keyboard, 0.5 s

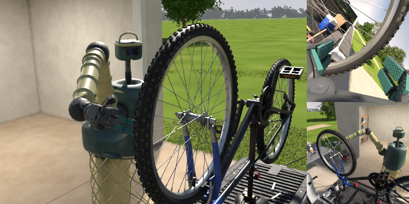R -98 320 973, 75 2 -67, -54 -56 -62, 100. Camera 1037, -1 25 97, 100 2 0

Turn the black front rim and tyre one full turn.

> a9 r6 s51 i14 q3 l12
